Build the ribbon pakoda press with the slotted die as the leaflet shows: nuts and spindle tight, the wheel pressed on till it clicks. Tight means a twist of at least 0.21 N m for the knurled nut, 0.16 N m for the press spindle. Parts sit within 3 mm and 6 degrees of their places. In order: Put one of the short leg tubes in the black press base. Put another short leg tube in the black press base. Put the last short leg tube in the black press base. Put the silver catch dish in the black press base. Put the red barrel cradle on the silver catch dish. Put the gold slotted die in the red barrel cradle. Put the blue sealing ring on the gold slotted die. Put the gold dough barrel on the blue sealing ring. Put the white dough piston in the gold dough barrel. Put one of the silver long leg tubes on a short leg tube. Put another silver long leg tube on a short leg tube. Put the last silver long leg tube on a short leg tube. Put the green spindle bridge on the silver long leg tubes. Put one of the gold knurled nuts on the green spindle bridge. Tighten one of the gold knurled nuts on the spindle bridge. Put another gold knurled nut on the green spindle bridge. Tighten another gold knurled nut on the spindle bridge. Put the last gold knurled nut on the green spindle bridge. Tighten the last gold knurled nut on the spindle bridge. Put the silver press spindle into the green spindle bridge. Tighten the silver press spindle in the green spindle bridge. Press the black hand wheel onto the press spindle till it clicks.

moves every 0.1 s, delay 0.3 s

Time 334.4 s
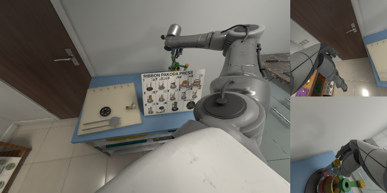C550 R558603444501600499556500583034t514526634i525576635m507575635r490543571e597535349 L356542295500600500558500418104t509510633i525388635m507387635r489387631e347546208 E465550

R501498499501454502500i500495500m500496500
R501498499500458502500t501505500i500495500m500494500
R501497500500461501500t501504500i500499500m500494500
R501497500501462501500t501504500m500499500
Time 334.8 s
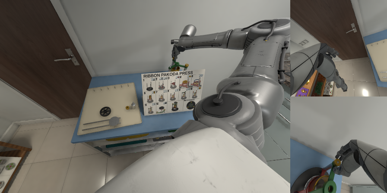C550 R558603444502600499483501599026t515530634i526572636m507573636r490543571e604531343 L356542296500600500558500418104t509510633i525388635m507387635r489387631e347546208 E465550

R500497499500460501500t500504499i500497499m500499499
R500497499499456501500t501508498i499494499m500497498r500501498
R498498499500477501500t501510497i499491498m500494498r500500497
R499499498500513501500t501510497m500495498r500500497
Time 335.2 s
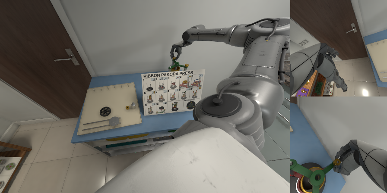C550 R558603444501600500431501572022t516532635i526572636m507570636r490543571e601534346 L356542296500600500558500418104t509510633i525388635m507387635r489387631e347546208 E465550

R500498497499536500500t501512497i499493498m500496499r500500497
R500498497500541500500t501512497r500500497
R499498498501539500500t501511497i499492498r500500497
R498499498501538500500t501511497r500500497
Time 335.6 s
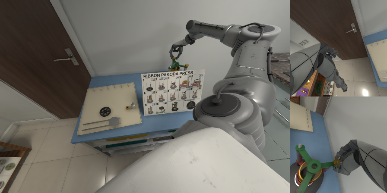C550 R558603444501600500423501564019t516534634i526570636m507568635r490543568e601534345 L356542295500600500558500418104t509510633i525388635m507387635r489387631e347546207 E465550

R498499498501541501500t501511497r500501497
R498498498501544500500t501511497r500501497
R498498499501548500500t501511497e488508513
R498498500501553500500t501511497r499501498
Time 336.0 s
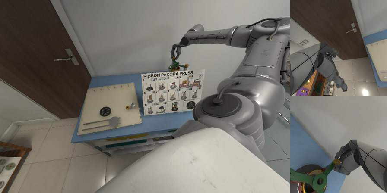C550 R558603444501600499471501596019t516534634i526570636m507568635r490544564e604531342 L356542296500600500558500418104t509510633i525388635m507387635r489387631e347546208 E465550

R498498500501556499500t501512497
R498498500501556499500t501512496r499501499
R499498500501557499500t501512496i498494498r500502499e455519532
R499498501500557499500t501512497m500497499
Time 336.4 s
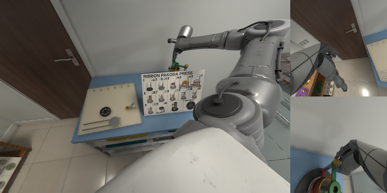C550 R558603444499600499542501591019t516533634i526569636m507567635r489545561e597536350 L356543296500600500558500418104t509510633i525388635m507387635r489387631e347546208 E465550

R499498501499557498500t500506499i500498500m500499500r501500500
R499498500500557498500t500501500i501501500m500501500r500499501
R499498499500542498500t500501500
R500498499500520498500t500501500i500501500m500501500
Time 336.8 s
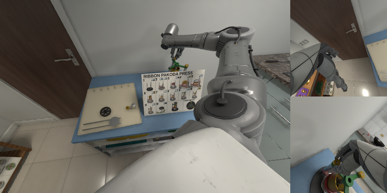C550 R558603444498600500595501530020t515531634i525568635m507567635r489547560e579544361 L356543296500600500558500418104t509510633i525388635m507387635r489387631e347546208 E465550

R501498498500506499500t500500499i500501500m500501500
Rt500499499i500502500
Rt499496499i500506500m500505499r500499501
Rt499495500i500506500m500506500r500498505
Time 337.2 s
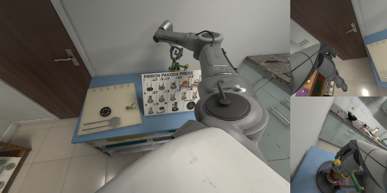C550 R558603444500600500598500482023t515530635i526569636m507569635r489546561e567547365 L356543295500600500558500418104t509510633i525388635m507387635r489387631e348546207 E465550

Rr500499506
R500499499500495500500t500499500r500499506
R501499499500475500500i499500500r500499505e523491493 Le499501502
R501498499500456500500r500499504
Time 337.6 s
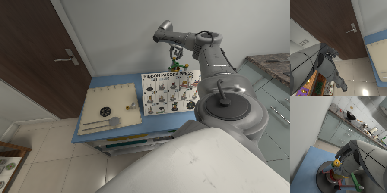C550 R558603444500600500598500481033t514526634i526575636m507574635r489544564e567548366 L356543295500600500558500418104t509510633i525388635m507387635r489387631e347546208 E465550

R502498497500447500500
R501499497500446501500
R500498498500445501500
R499498499500445501500e538482473
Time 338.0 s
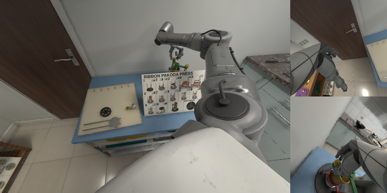C550 R558604444501600500597499525034t514525634i525576636m507576635r489543570e582543359 L357543295500600500558500418104t509510633i525388635m507387635r489387631e347547207 E465550

R500498498500445501500
R501498498500446502500t500501500i500498500m500498500
R501498498500448502500t501504500i500495500m500495500
R501497499500451502500i500495500m500495500
